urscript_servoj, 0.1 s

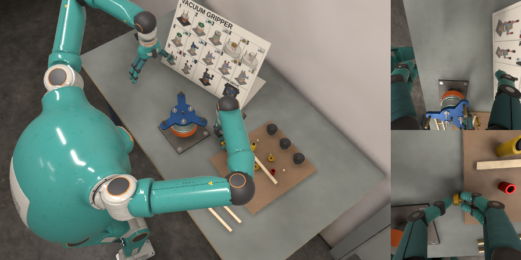R joints 109 58 -82 102 -84 83 -26, 497 -125 31, 0 0 -100, 6 -100 0, 16, tips 0 -16 144, 12 17 145, -12 17 146. L joints 125 85 -80 125 -65 91 73, 384 217 164, -1 0 -100, 100 9 -1, 126, tips 0 84 140, 12 -83 141, -12 -83 141. Torso joints 417. Base. Camera 63 -672 1284, 25 44 -86, 87 -50 0
servoj([1.9068, 1.0054, -1.4254, 1.7821, -1.4667, 1.4416, -0.4457]) # right
rq_move(223) # right
set_thumb([0.000, -0.016, 0.144]) # right
set_index([0.012, 0.017, 0.145]) # right
set_middle([-0.012, 0.017, 0.146]) # right
servoj([2.1803, 1.4855, -1.3882, 2.1866, -1.1380, 1.5897, 1.2665]) # left
rq_move(0) # left
set_thumb([0.000, 0.084, 0.140]) # left
set_index([0.012, -0.083, 0.141]) # left
set_middle([-0.012, -0.083, 0.141]) # left
set_torso([0.417])
set_base([0.000, 0.000, 0.0000])

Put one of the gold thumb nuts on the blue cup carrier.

servoj([1.9045, 1.0048, -1.4264, 1.7834, -1.4699, 1.4394, -0.4441]) # right
rq_move(210) # right
set_thumb([0.000, -0.020, 0.145]) # right
set_index([0.012, 0.019, 0.146]) # right
set_middle([-0.012, 0.019, 0.146]) # right
set_thumb([0.000, 0.084, 0.141]) # left
set_index([0.012, -0.082, 0.142]) # left
set_middle([-0.012, -0.083, 0.142]) # left
